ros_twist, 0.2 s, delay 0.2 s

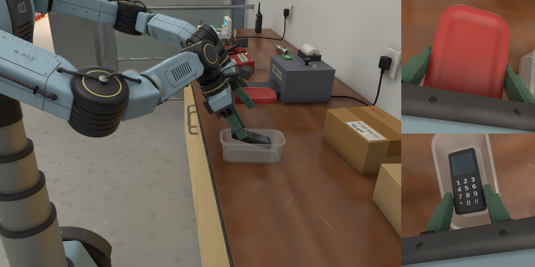R 609 -90 78, 49 -7 -87, -14 -99 0, 45. L 664 78 100, 64 -9 -76, -14 -99 0, 97. Camera 430 -902 485, 9 89 -45, 100 -10 0

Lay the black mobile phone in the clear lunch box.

right_twist: {linear: {x: 0.000, y: 0.000, z: -0.045}, angular: {x: 0.00, y: 0.00, z: -0.02}}
right_gripper: {position: 0.035}
left_twist: {linear: {x: 0.000, y: 0.000, z: 0.000}, angular: {x: 0.00, y: 0.00, z: 0.00}}
left_gripper: {position: 0.087}
